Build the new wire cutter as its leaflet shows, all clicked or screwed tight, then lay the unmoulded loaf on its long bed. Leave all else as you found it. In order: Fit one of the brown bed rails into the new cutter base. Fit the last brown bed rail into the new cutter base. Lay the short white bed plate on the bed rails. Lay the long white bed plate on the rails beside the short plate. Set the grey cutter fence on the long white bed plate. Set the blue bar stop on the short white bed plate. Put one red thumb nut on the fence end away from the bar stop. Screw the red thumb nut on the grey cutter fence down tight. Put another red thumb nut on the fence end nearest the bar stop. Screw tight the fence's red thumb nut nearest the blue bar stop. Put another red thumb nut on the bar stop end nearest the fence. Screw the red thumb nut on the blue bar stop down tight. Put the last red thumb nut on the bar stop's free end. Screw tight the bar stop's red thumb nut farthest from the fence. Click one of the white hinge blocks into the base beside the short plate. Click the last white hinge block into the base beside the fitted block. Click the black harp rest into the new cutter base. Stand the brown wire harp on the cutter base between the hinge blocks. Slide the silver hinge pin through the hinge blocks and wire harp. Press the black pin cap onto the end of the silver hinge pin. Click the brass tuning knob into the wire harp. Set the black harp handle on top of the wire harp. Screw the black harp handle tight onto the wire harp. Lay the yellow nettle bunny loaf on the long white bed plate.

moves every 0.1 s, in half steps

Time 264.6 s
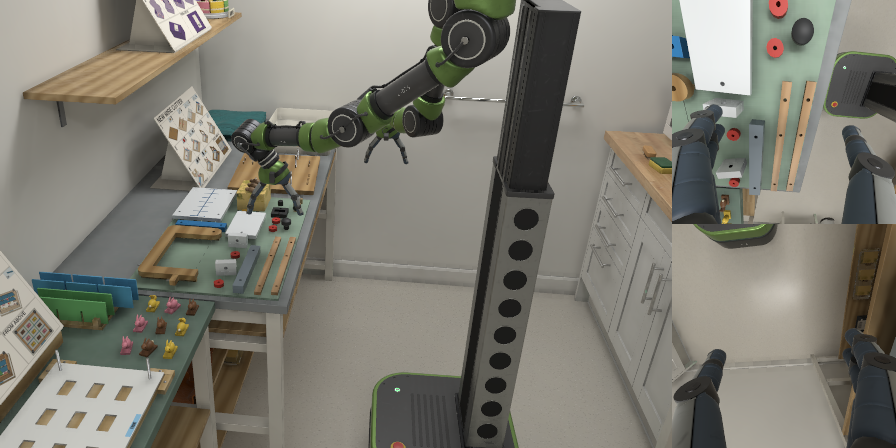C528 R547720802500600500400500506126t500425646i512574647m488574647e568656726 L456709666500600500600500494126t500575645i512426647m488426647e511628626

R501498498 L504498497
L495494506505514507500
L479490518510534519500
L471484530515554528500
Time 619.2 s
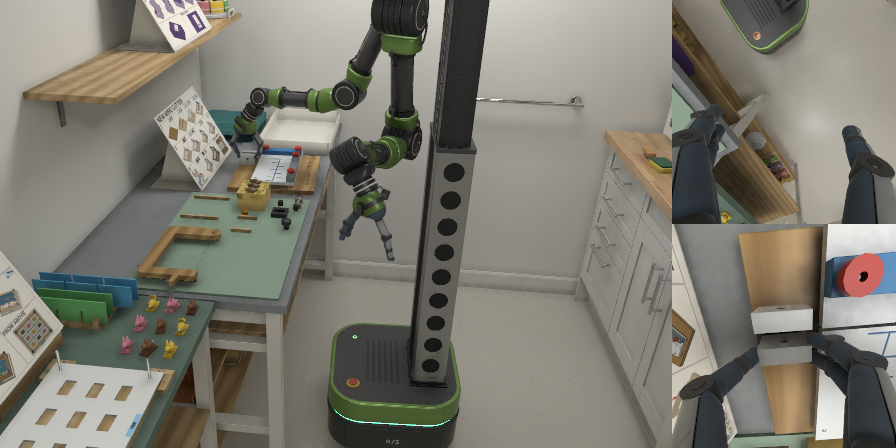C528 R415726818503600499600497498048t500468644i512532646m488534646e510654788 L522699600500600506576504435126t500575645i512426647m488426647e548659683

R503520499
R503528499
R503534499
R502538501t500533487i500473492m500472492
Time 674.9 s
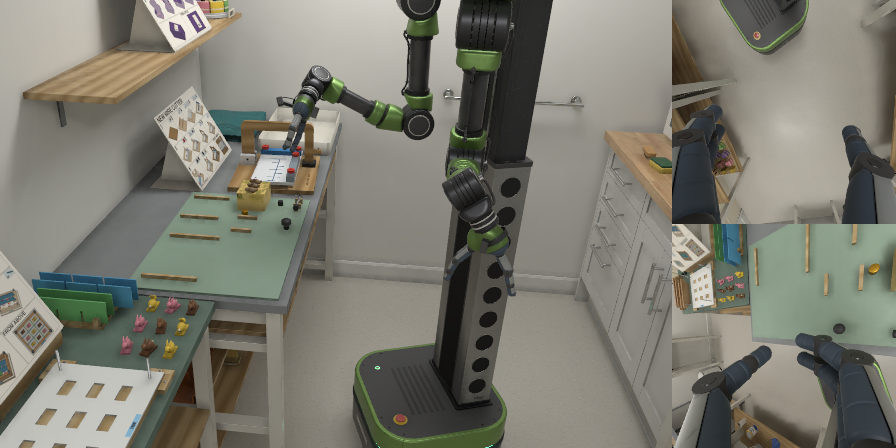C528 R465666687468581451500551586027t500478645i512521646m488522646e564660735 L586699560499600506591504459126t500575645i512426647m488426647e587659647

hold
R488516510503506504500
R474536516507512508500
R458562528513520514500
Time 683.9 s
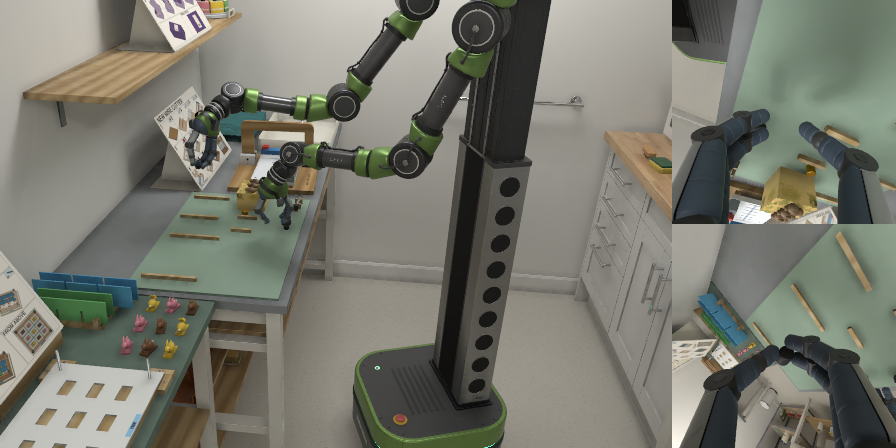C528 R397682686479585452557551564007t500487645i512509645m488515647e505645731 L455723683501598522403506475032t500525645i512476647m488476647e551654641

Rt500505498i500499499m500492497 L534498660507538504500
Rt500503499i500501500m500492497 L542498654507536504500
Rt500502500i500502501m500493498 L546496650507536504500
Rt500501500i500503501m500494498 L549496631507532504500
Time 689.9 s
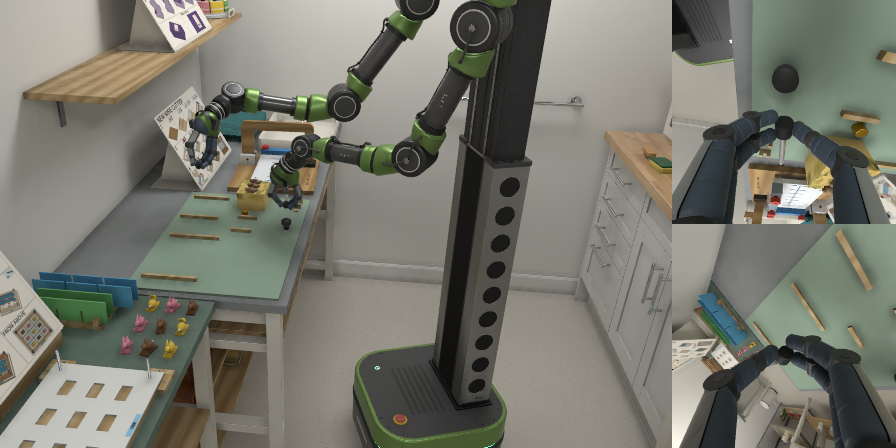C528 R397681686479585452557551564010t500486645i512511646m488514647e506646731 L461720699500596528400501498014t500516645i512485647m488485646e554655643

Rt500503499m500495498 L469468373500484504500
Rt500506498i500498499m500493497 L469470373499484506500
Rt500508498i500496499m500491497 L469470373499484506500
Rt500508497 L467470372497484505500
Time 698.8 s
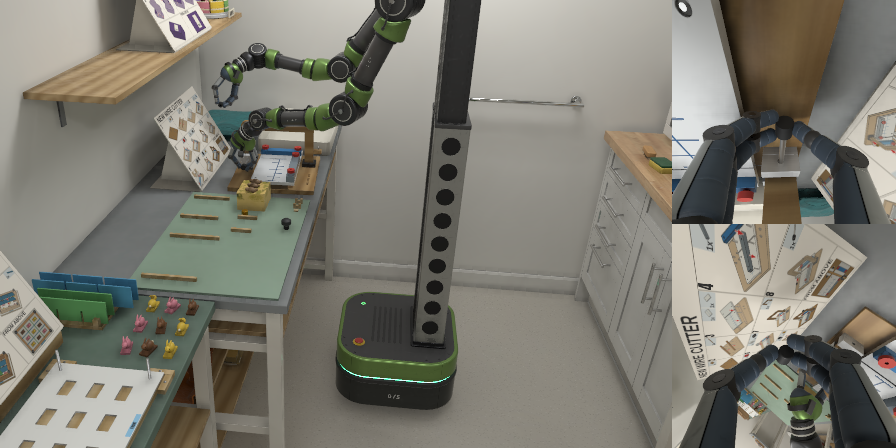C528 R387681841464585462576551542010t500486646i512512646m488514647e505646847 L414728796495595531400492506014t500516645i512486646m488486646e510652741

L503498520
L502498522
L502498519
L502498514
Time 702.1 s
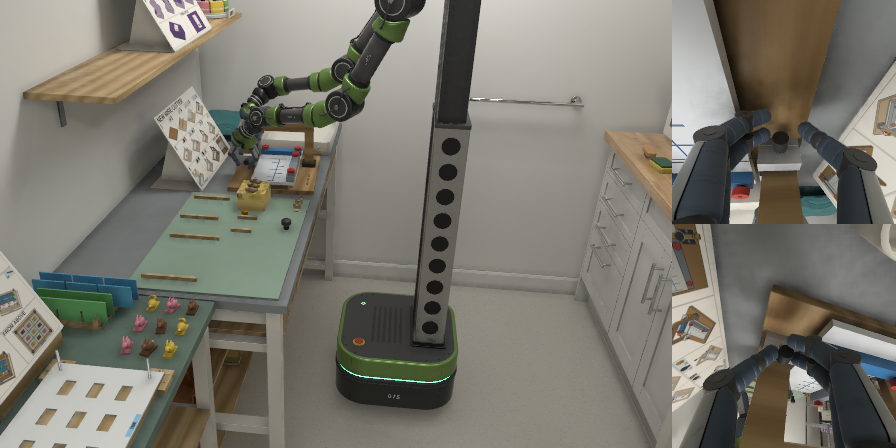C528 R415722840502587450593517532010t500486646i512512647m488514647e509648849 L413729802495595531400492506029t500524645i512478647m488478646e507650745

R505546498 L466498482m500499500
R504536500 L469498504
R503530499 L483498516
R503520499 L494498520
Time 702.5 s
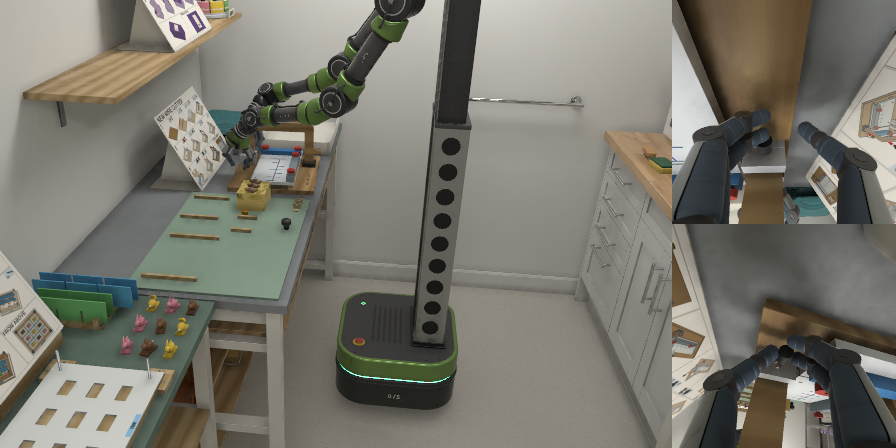C528 R415728840502587450593516532010t500486646i512512647m488514647e505645850 L409729803495595531400492506030t500524645i512477647m488477646e502648746

L502498519
L502496517
L504496513
L503498508
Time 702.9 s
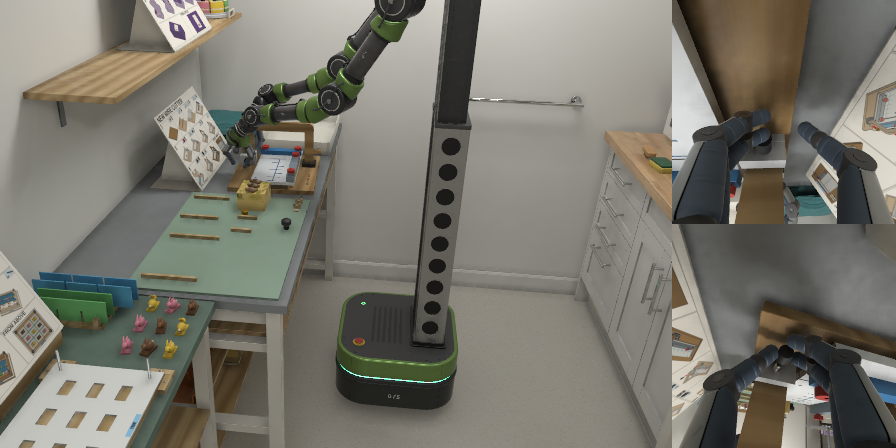C528 R415729840502587450593516532010t500486646i512512647m488514647e505645850 L409729805495595531400492506030t500524645i512477647m488477646e501647748

L503498504
L502498501
hold
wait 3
R504496500
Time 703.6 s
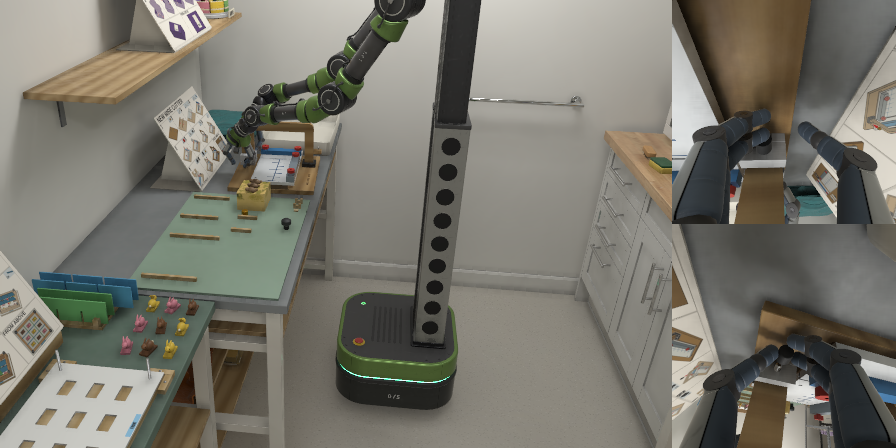C528 R415729840502587450593516532010t500486646i512512647m488514647e504645850 L409729806495595531400492506030t500524645i512477647m488477646e501646748

hold
hold
R503498499
hold
Lm500500501
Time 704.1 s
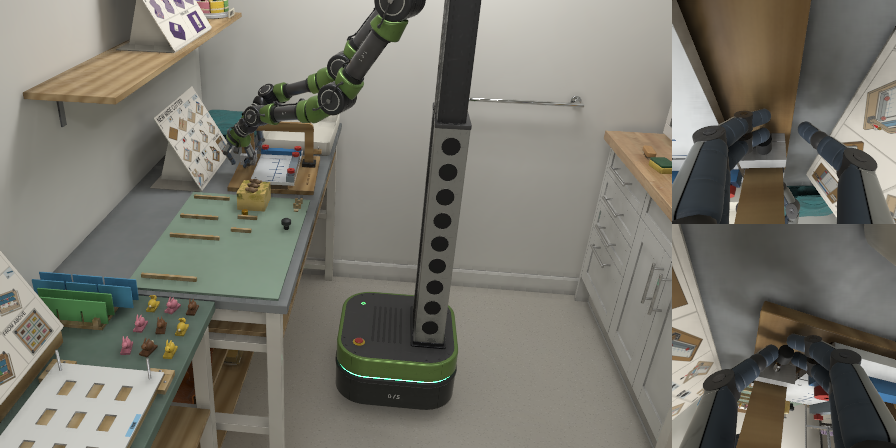C528 R415729841502587450593516532010t500486646i512512647m488514647e505645850 L409729806495595531400492506030t500524645i512477647m488477646e501646748

hold
R503496495500502500500
R502492488499504497500
R500492482
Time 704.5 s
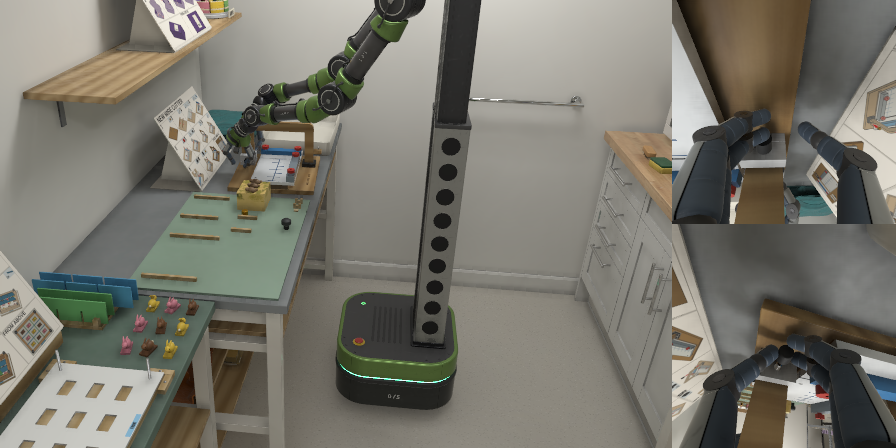C528 R415729840502587450594516531010t500486646i512512647m488514647e505645850 L409729806495595531400492506030t500524645i512477647m488477647e501646748

R500492482
R501496485500502500500
R502498488 Lm500499500
R502498488
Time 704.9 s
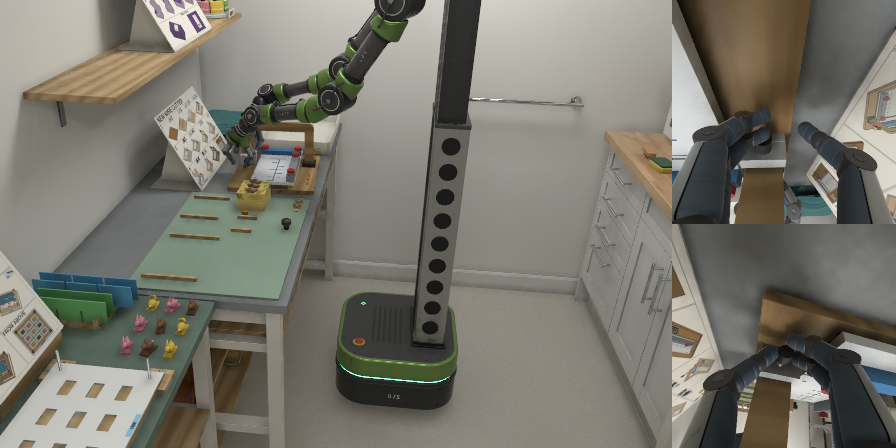C528 R415728837502586450594515530010t500486646i512512647m488514647e506646848 L409729806495595531400492506030t500524645i512477647m488477647e501646748

R502496488
R503496490 Lm500499499
hold
R502498496
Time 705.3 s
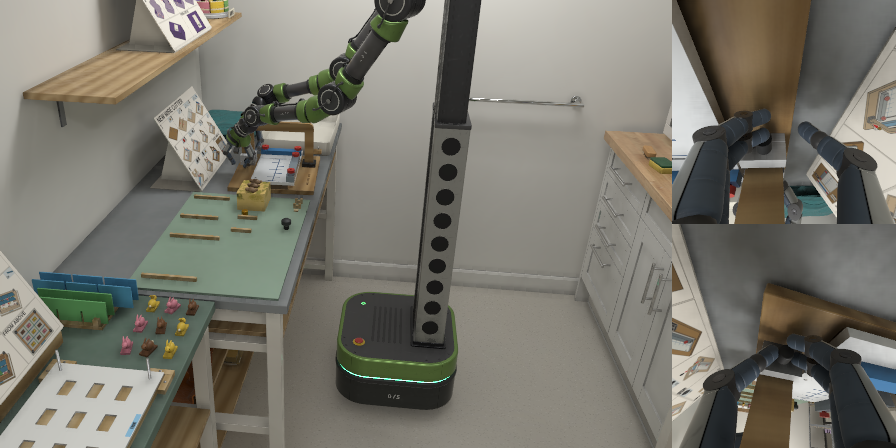C528 R415728836502586450594515530010t500486646i512512647m488514647e507647848 L409729806495595531400492506030t500524645i512477647m488477646e501646748

hold
hold
Lm500500501
hold
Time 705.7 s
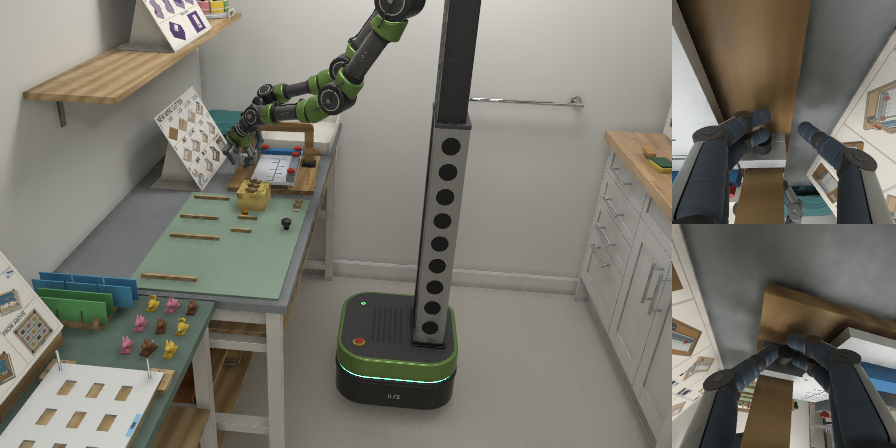C528 R415728836502586450594515530010t500486646i512512647m488514647e507647848 L409729806495595531400492506030t500524645i512477647m488477646e501646748

hold
R504498497
R503498495
R504498493
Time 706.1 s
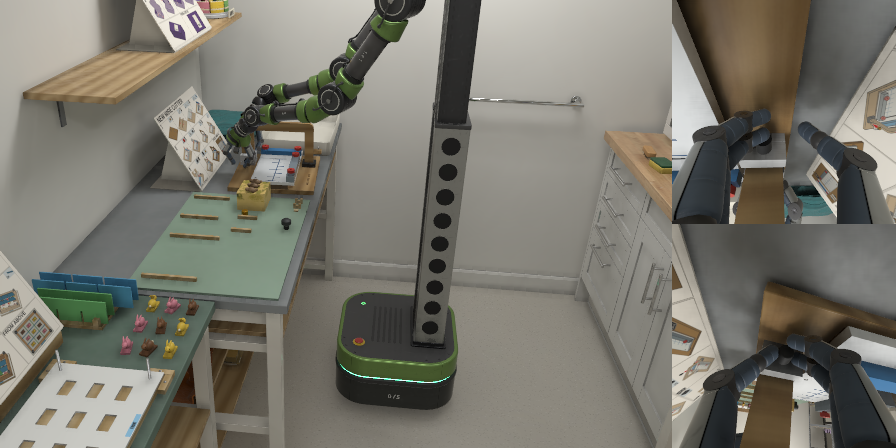C528 R415728835502586450594515530010t500486646i512512647m488514647e507647847 L409729806495595531400492506030t500524645i512477647m488477647e501646748

Rt500501500m500498499
R503498495m500499500
Rt500499500i500501500m500501500
Rt500498500i500503500m500502500
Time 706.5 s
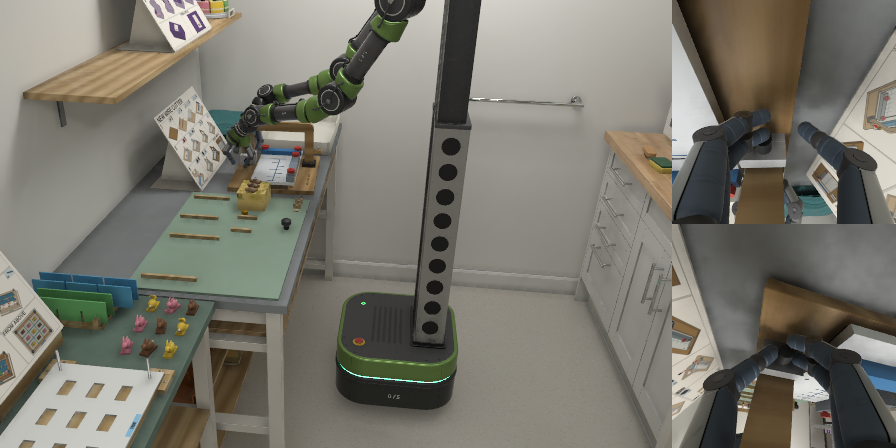C528 R415728835502586450594515530012t500485646i512512647m488515648e507647847 L409729806495595531400492506030t500524645i512477647m488477647e501646748

Rt500496500i500504500m500503500
Rt500495500i500505500m500505500
Ri500505500m500504499
Rm500502499
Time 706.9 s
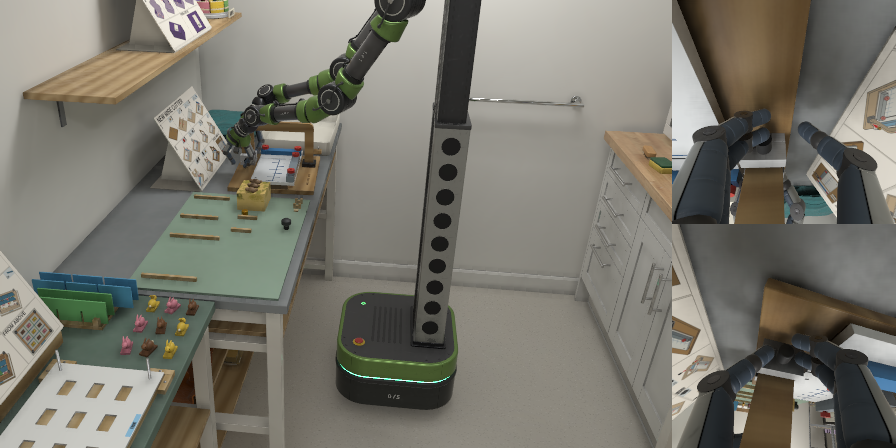C528 R415728835502586450594515530021t500480646i512517647m488519647e507647847 L409729806495595531400492506030t500524645i512477647m488477647e501646748

hold
hold
R504498502
R502498513
R502498526500502500500
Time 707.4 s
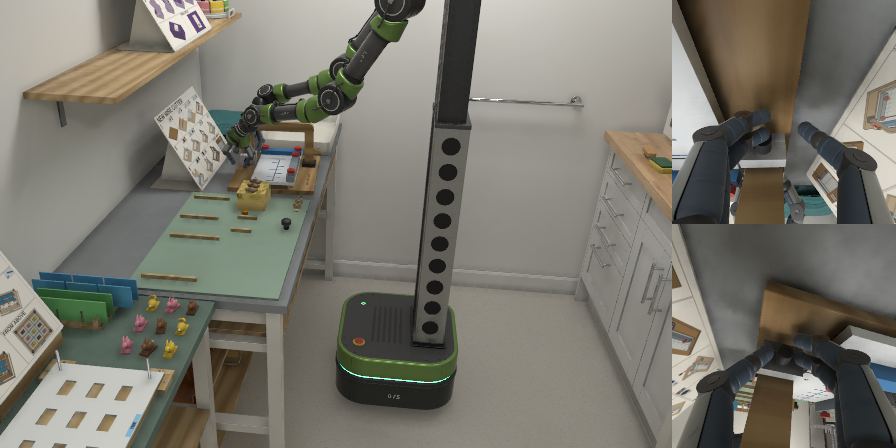C528 R415728836502586450594515530022t500480646i512519647m488519646e507647847 L409729806495595531400492506030t500524645i512477647m488477647e501646748

R499498529505510496500
R494498524509522491500
R492500516514532487500
R491500509515536485500
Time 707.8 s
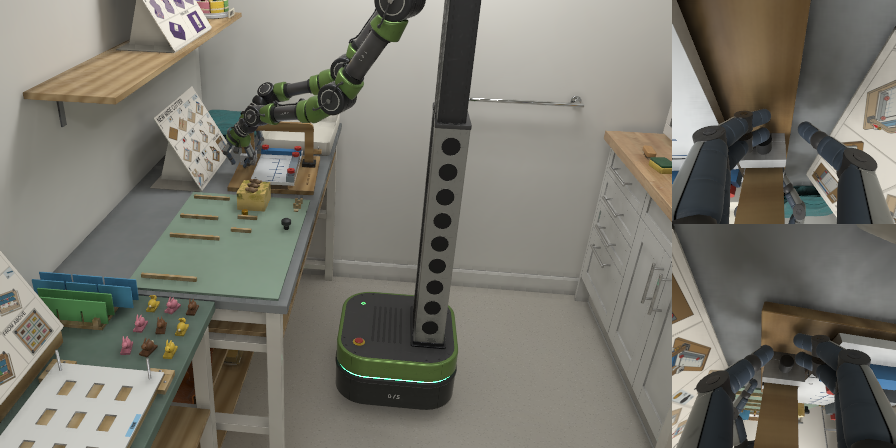C528 R414729840501589454598509518022t500480646i512519647m488519646e508647848 L409729806495595531400492506030t500524645i512477647m488477647e501646748

R488500505517540484500
R487500504516538486500
R489500499512530490500
R495500493507518495500
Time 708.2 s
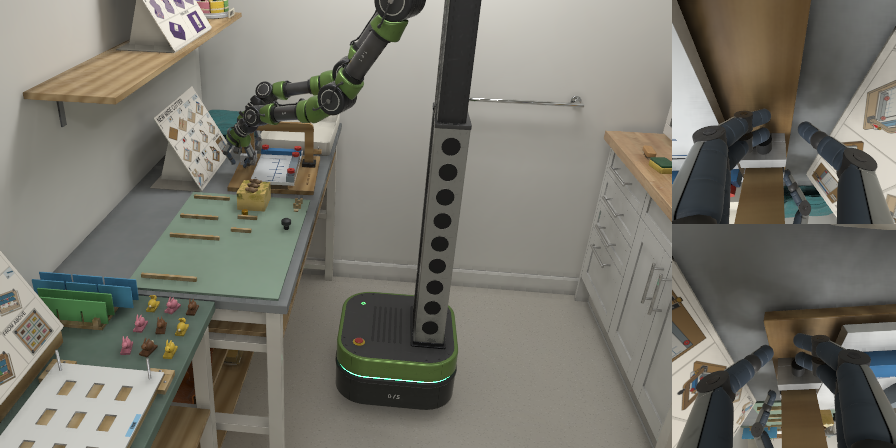C528 R411729841499592461600500498022t500480646i512519647m488519646e509649845 L409729806495595531400492506030t500524645i512477647m488477647e501646748

R499500488 L502500501
R502498488 L503500504
R502498492
hold
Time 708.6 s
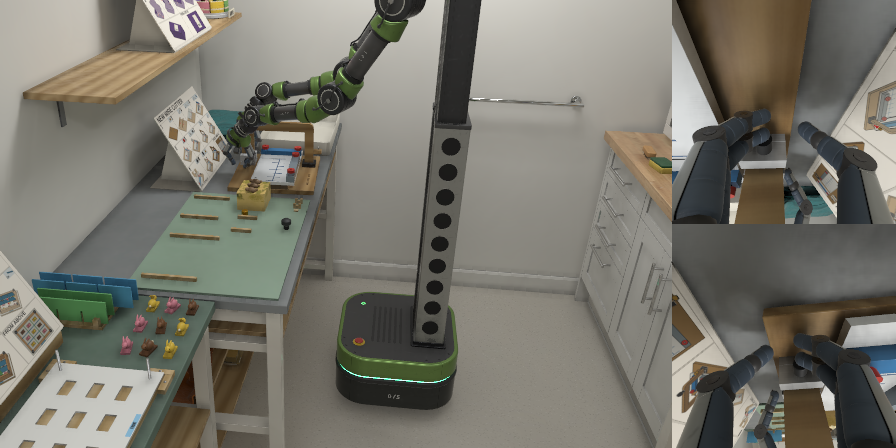C528 R411729839499593462600500496022t500480646i512519647m488519646e510649843 L409729806495595531400492506030t500524645i512477647m488477646e500646748

hold
Rm500499500
hold
hold
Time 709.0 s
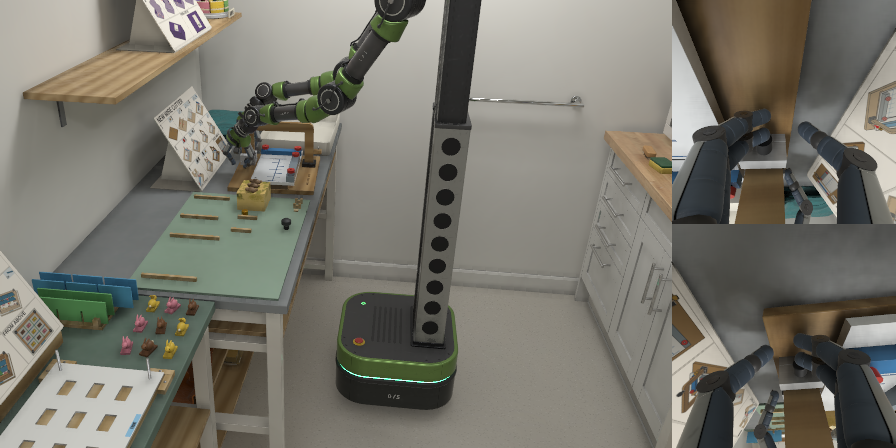C528 R411729839499593462600500497022t500480646i512519647m488519646e510649843 L409729806495595531400492506030t500524645i512477647m488477646e500646748

hold
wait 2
Rm500500501 Lm500499501
hold
hold
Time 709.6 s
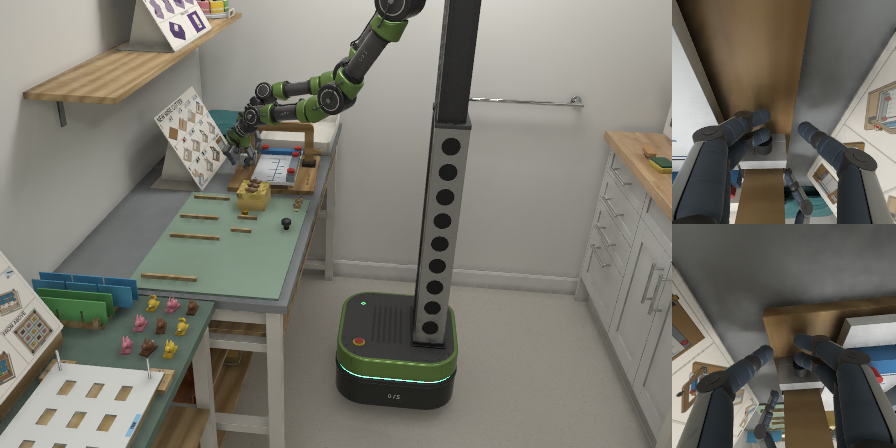C528 R411729839499593462600500497022t500480646i512519647m488519647e510649843 L409729806495595531401492507030t500524645i512477647m488478647e500646748

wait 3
Rm500501500 Lm500498500
hold
Rm500501499
Lm500498501
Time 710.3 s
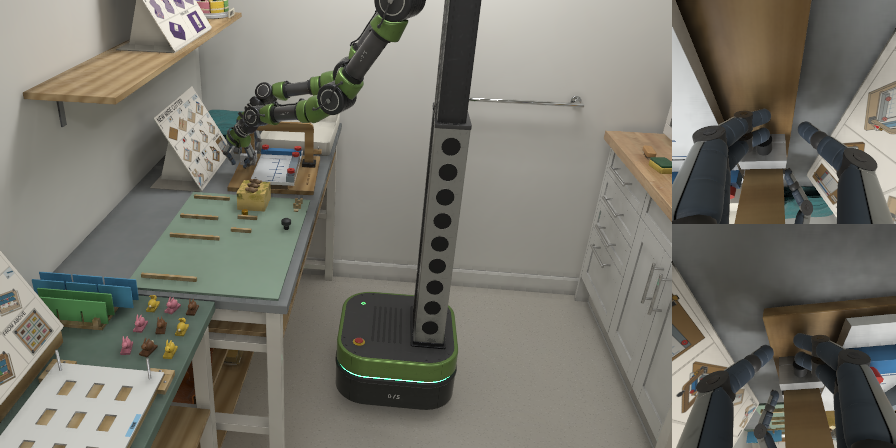C528 R411729839499593462600500497022t500480646i512519647m488519647e510649843 L409729806495595531400492506030t500524645i512477647m488477646e500646748

R502498496 L503496504
R503498490 L503496508
R501500485 L502496514
R502500479m500500501 L503498520
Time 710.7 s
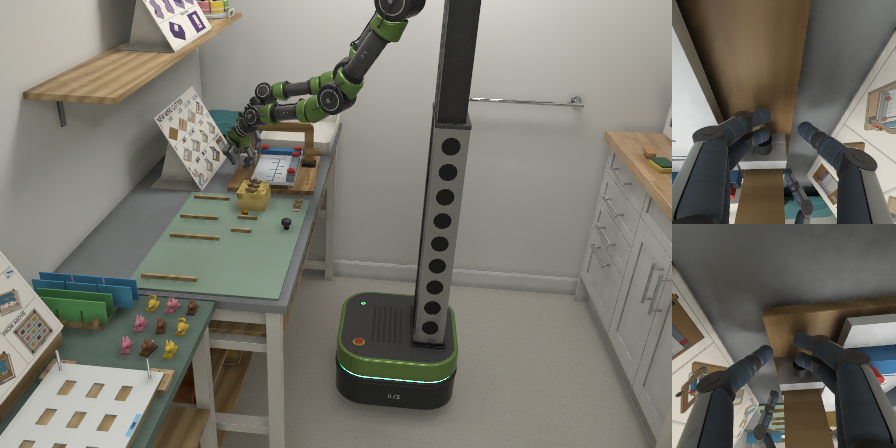C528 R411729839499593463600500497022t500480646i512519647m488519646e510649843 L409729806495595530401493507030t500524645i512477647m488477646e500646749

R501500476 L503498524
hold
Lm500497502
hold
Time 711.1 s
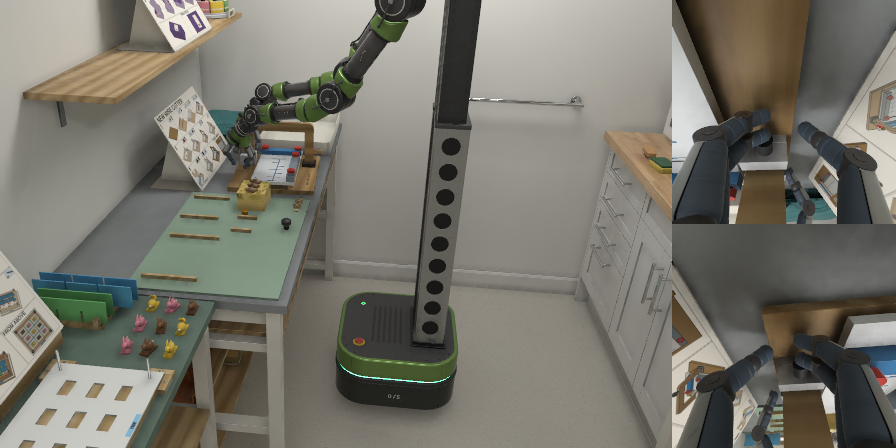C528 R411730838499593464600500498022t500480646i512519647m488519646e510649843 L409729806495596529401493508029t500524645i512477647m488478645e500646749

hold
Lm500496503
Rm500500501
hold
hold
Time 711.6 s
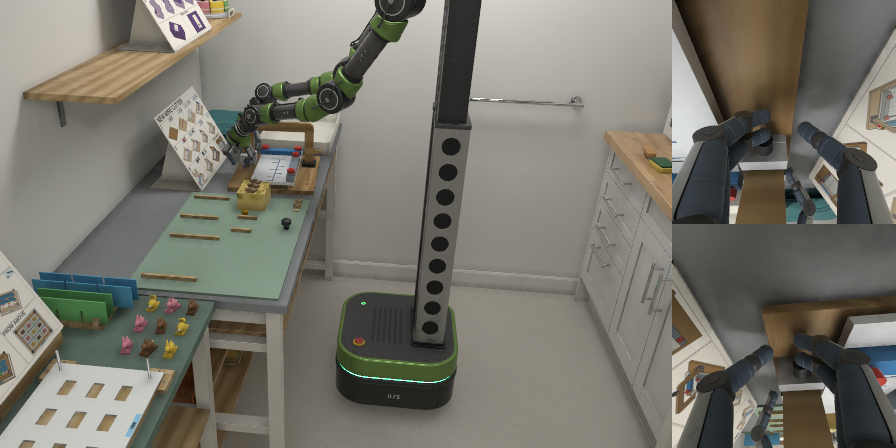C528 R411730838499593464600500498022t500480646i512519647m488519646e510649843 L409729806496596529401493508030t500524645i512477647m488478646e499646749

Lm500495503
Rm500500501
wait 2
Lm500495503
R501498480 L503498524
R501496476 L503498529
R501494471 L505498534
R500494469 L505496534506494501500m500494503
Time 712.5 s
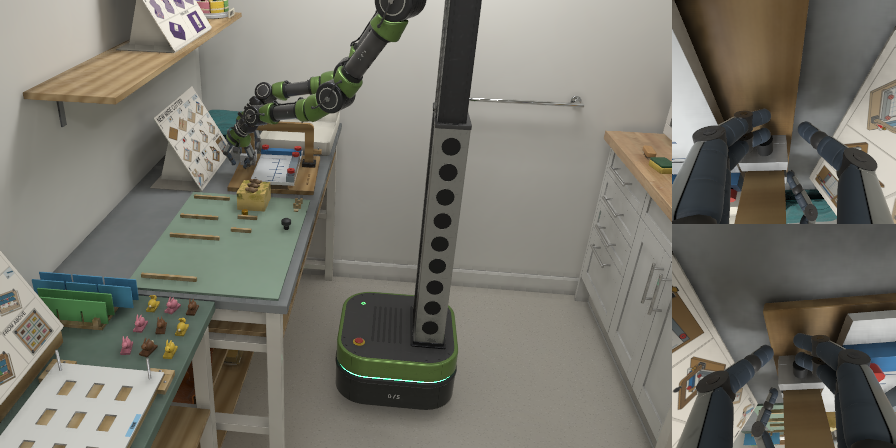C528 R411729838499593464600500498022t500480646i512519647m488519646e510649843 L409729806496596528401493509029t500524645i512477647m488478646e499645750

R501500471496504498500
Lm500493504
Rm500500502
Rm500500502
hold
R502502470m500500502 L504494536m500493503
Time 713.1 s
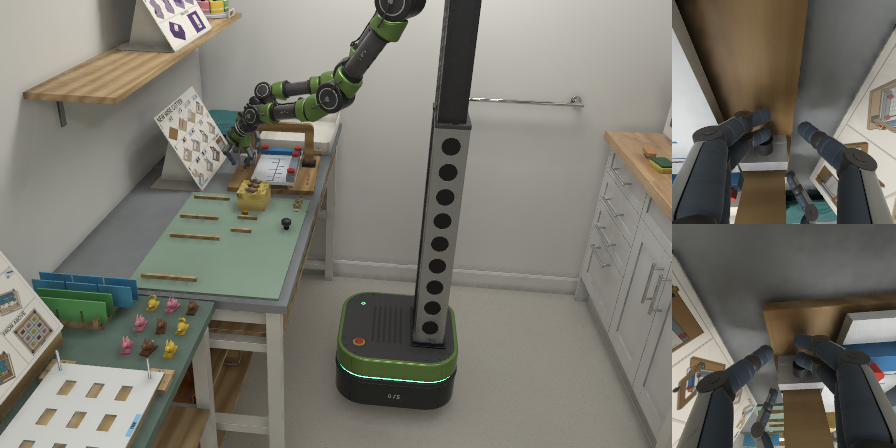C528 R411729838499593464600500498022t500480646i512519647m488519646e510649843 L409729806496596528401493509029t500524645i512477647m488478646e499645749

R502506465 L504492540m500492503
R503506463 L506492541
hold
Lm500491504
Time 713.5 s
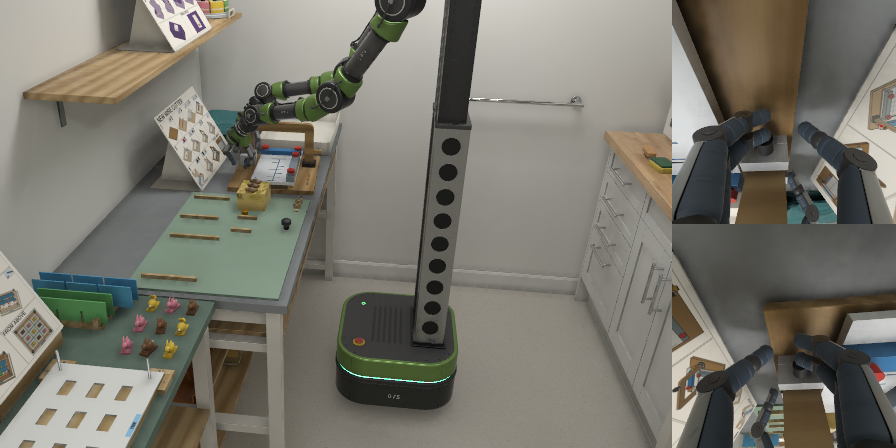C528 R411729838499593464600500499022t500480646i512519647m488519646e510649843 L409729806496596527401493509029t500524645i512477647m488478646e499645750

R502498501500500500500t500501499 L502498501500500500500
hold
Lm500491503
hold
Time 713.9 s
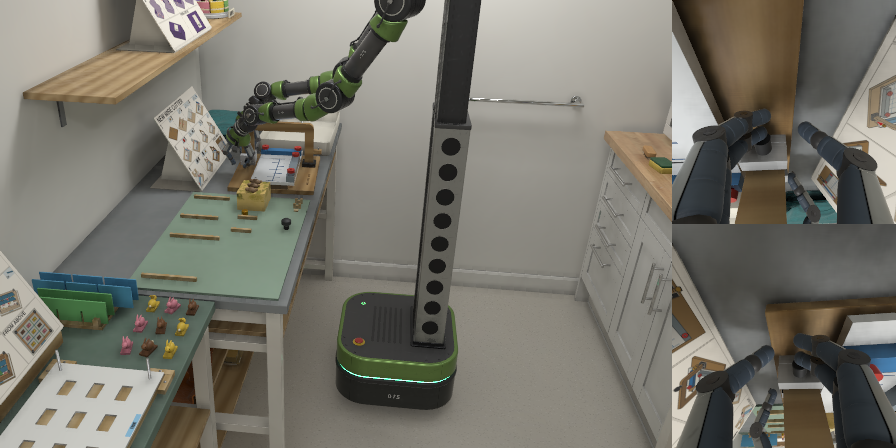C528 R411729839500593465600500500021t500481645i512519647m488518648e510649843 L409729806496596527401493511032t500524645i512477647m488473649e499645750

Lm500496500
Lm500498500
Rm500501500 Lm500499499
L504500500m500500499
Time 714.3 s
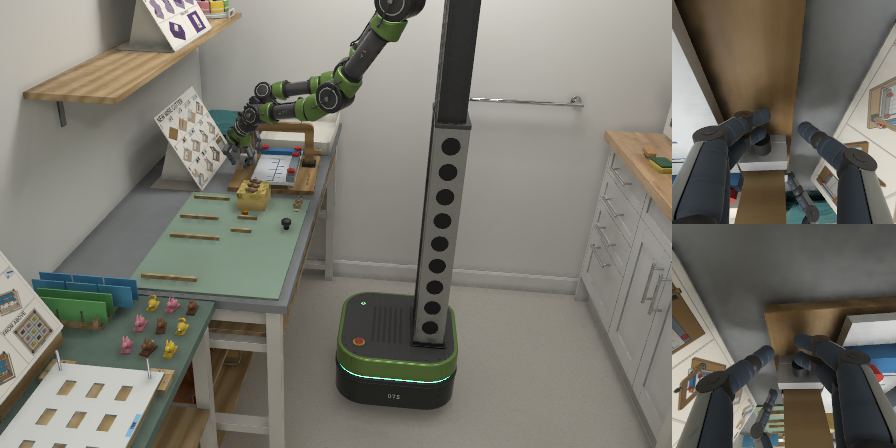C528 R411729839499594465600500499021t500481645i512519647m488518648e510649843 L409729806496596527401493510032t500524645i512477647m488473649e499645750

L504500500502498501500m500500499
R503502499497504501500m500502500 L505498496506494501500m500501499
R505502503496506500500 L506496492509490500500m500501499
R506502510 L506494485509492500500m500502499
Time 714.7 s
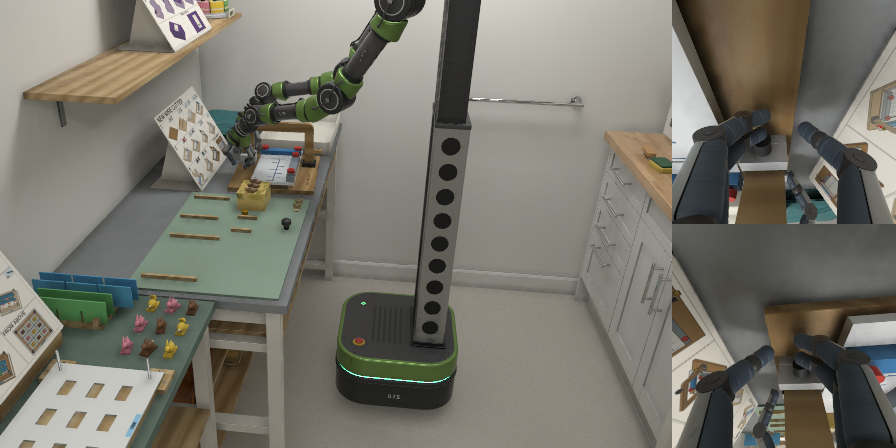C528 R411729839499593464600500497021t500481645i512519647m488519647e510649843 L409729806495595529401493507031t500524645i512477647m488474647e500646749

R504498513m500501499 L505494482
R502496513m500500499 Lm500502500
Rm500499499 L502498492m500502500
hold
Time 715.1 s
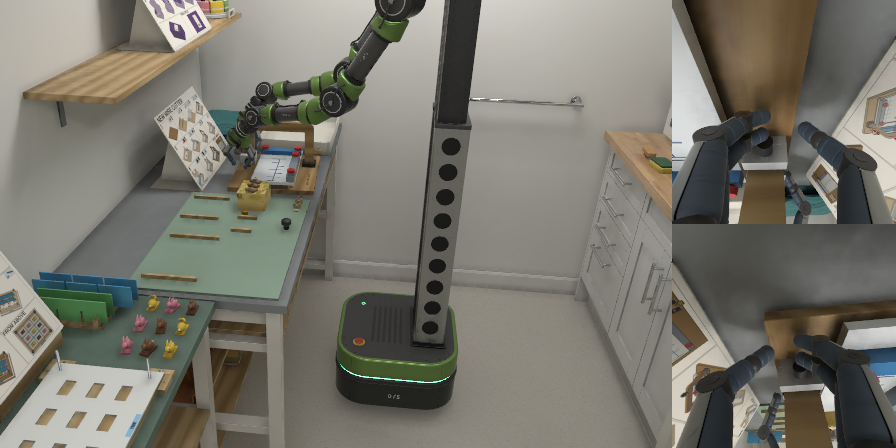C528 R411729841499593463600500496021t500481645i512519647m488519647e510649844 L409729804495595532400493505030t500524645i512477647m488476647e502648747

hold
hold
R503476508 L504474488
R504454522t500495500i500504500m500504500 L504446479
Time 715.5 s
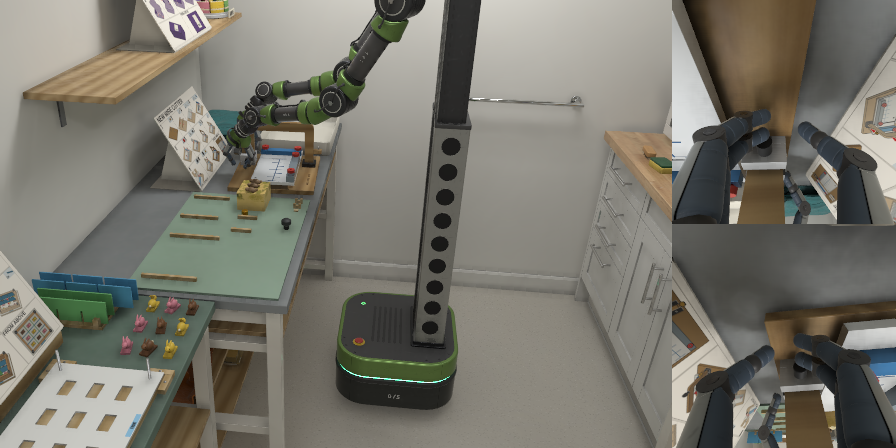C528 R411728841499593463600500496021t500481645i512519647m488519646e510649844 L409728804495595532400493505030t500524645i512477647m488477647e502648746

R503442551500506504500 L508416475500496500500
R503440576503512508500 L517400471499492497500
R503442598505516512500 L536388453497484496500
R502442609507518513500 L555388434495474493500
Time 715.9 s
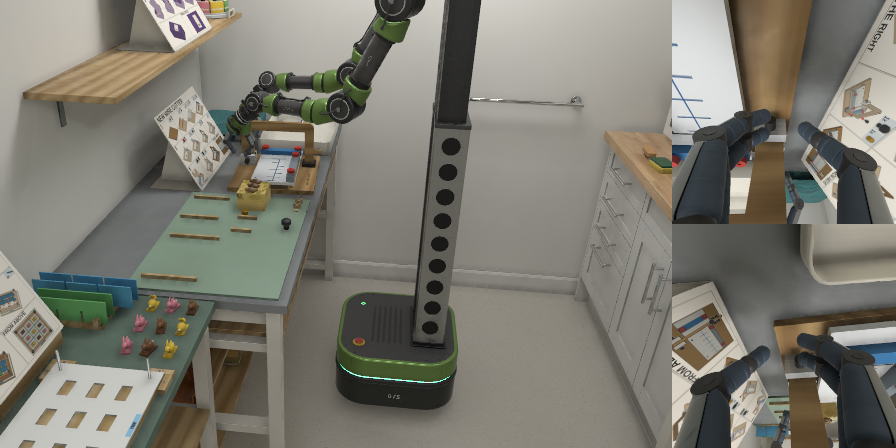C528 R411719852493593464600504491030t500476645i512523647m488523646e514651846 L411713799494595531400493501030t500524645i512477647m488477647e509652742

R502442614506520514500 L575398413494466490500
R504442615506520514500 L586410400493458487500
R504444615506522514500 L596426390493454487500
R503442616507522513500 L600438385493450487500
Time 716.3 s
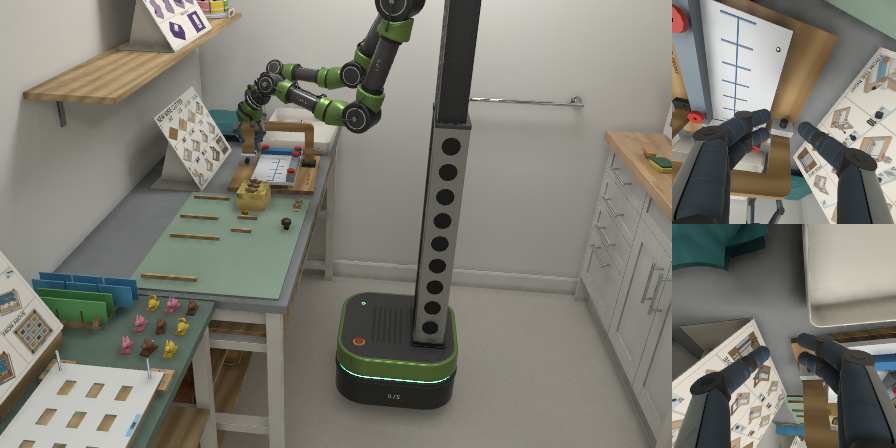C528 R411709872482593469597512480030t500476645i512523647m488523647e518652851 L424697783493596526402499479030t500524645i512477647m488477647e522657735

R501442615507522513500 L602450382493448487500
R501442615507520513500 L603458380494446486500
R502448605507518513500 L604464378494444486500
R502454591505516512500 L604470378494444486500
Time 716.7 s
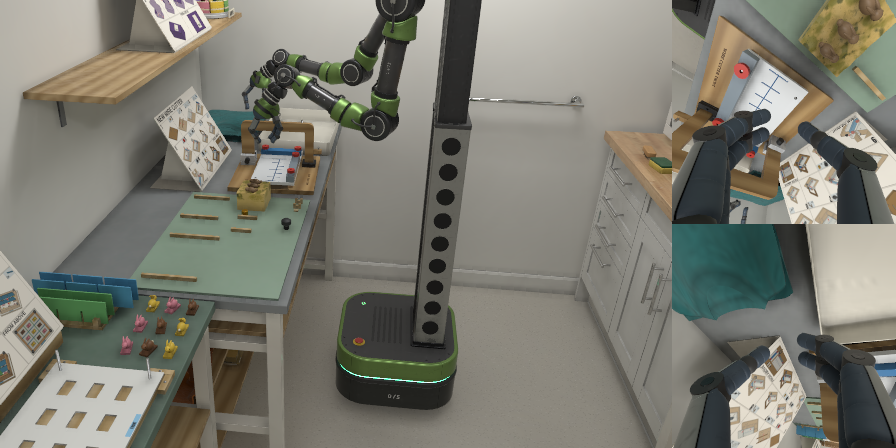C528 R411700892471592475593520469030t500476645i512523647m488523647e518651856 L441689763493597521413504451030t500524645i512477647m488477647e536660728

R501466568504512509500 L605474376494442486500
R501476546503510506500 L606478375494440486500
R501486523 L606482375494440486500
R502492510 L606486375496438487500
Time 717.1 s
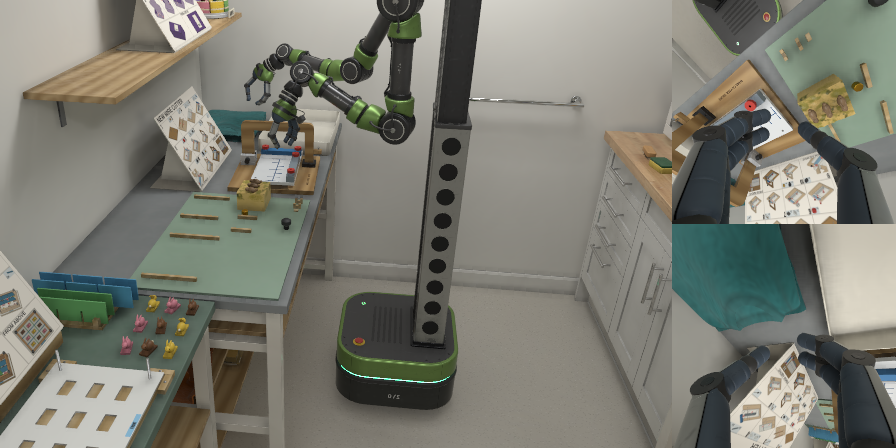C528 R411696901466592478590525463030t500476645i512523647m488523647e518650859 L458685742494598516435508424030t500524645i512477647m488477647e550660723

L606490375496438487500
L606494375496438487500
L607498375496436487500
L607500375495436488500
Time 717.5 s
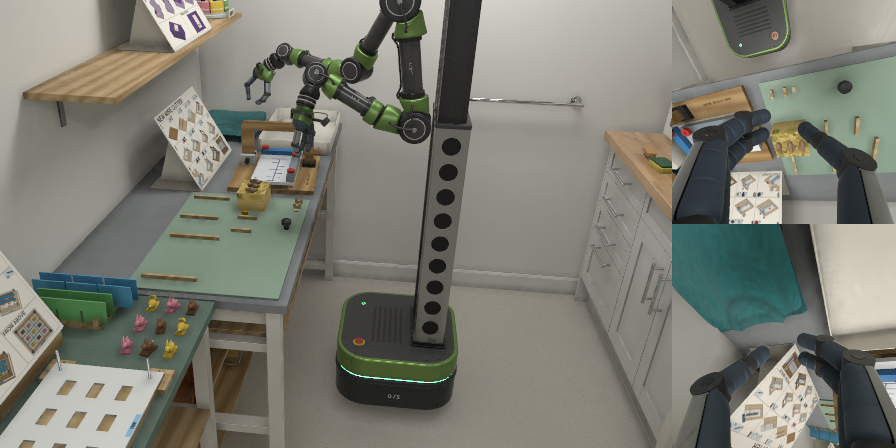C528 R411695902466592479590525463030t500476645i512523647m488523647e518650859 L475683721496599513466511406030t500524645i512477647m488477647e563659722

L607502375497434489500
L606506375497434489500
L606510375497434489500
L606514375497434489500
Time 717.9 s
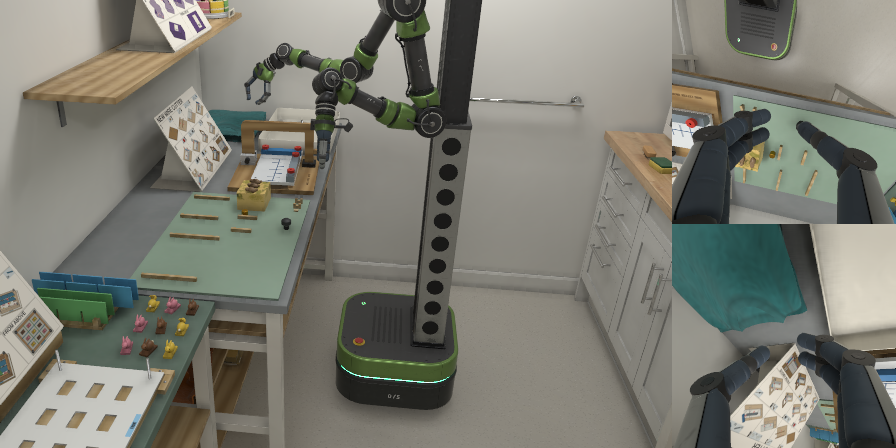C528 R411695902466592479590525463030t500476645i512523647m488523647e518650859 L492684700497599510504511401030t500524645i512477647m488477647e572656731

L607520375497432489500
L606524375497432489500
L607532375497432489500
L605538376496432491500
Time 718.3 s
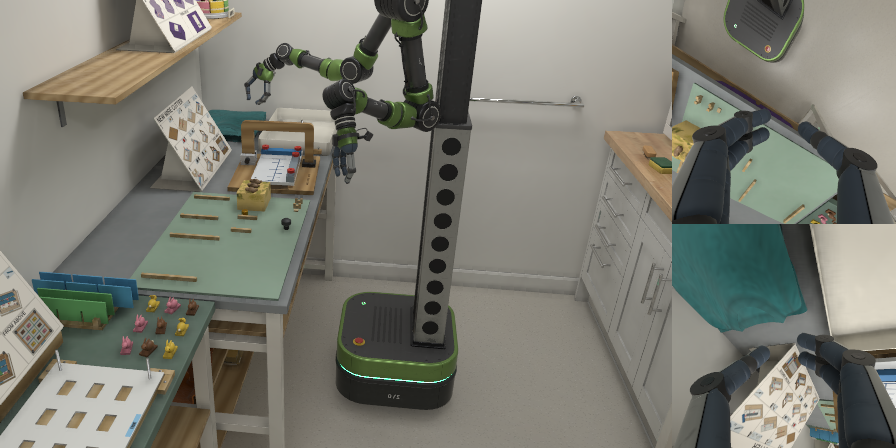C528 R411695902466592479590525463030t500476645i512523647m488523647e518650859 L509687680498600509542509410030t500524645i512477647m488477647e566656742

L597550386496438491500
L586558400496446491500
L563560427497460492500
L540556453498474495500
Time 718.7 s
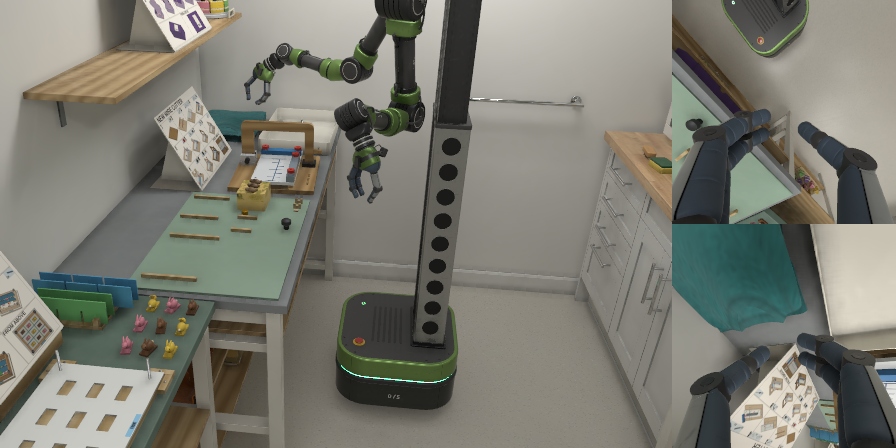C528 R411695902466592479590525463030t500476645i512523647m488523647e518650859 L523695663500600507569505428030t500524645i512477647m488477647e555658743

L522540475
hold
hold
hold
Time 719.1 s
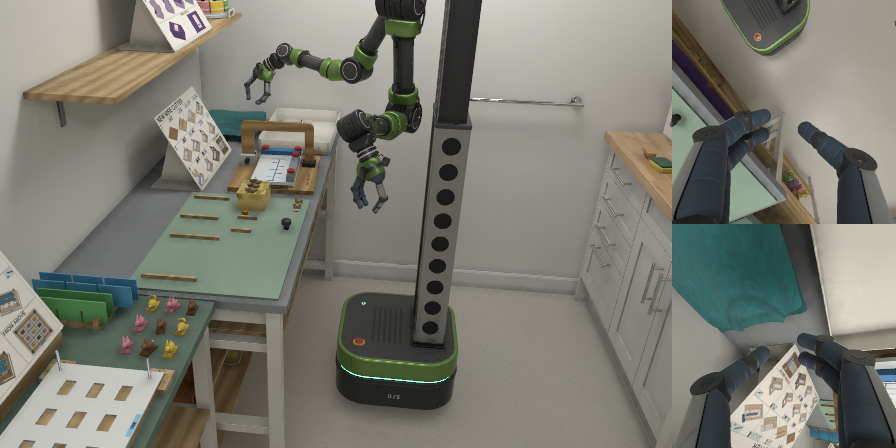C528 R411695902466592479590525463030t500476645i512523647m488523647e518650859 L525700660501600507573504432030t500524645i512477647m488477647e554658742

R503498499
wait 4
L501502498
hold
hold
hold
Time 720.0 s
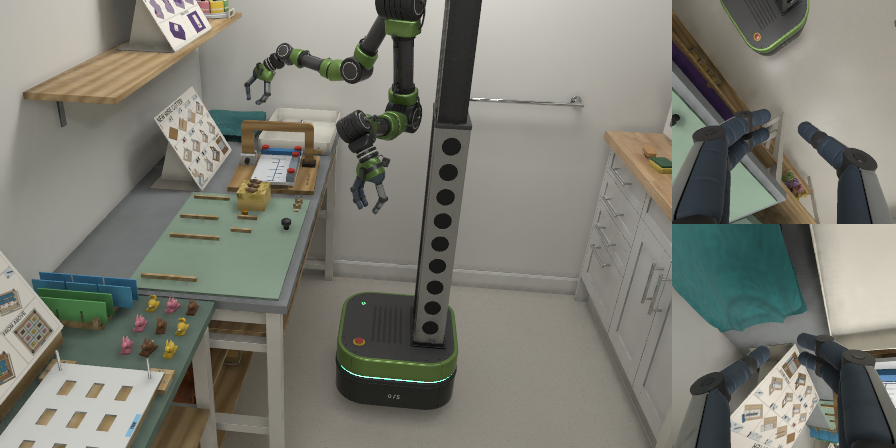C528 R411695902466592479590525463030t500476645i512523647m488523647e518650859 L525701660501600507573504432030t500524645i512477647m488477647e554658742

hold
B500507500
B500518500
B500531500
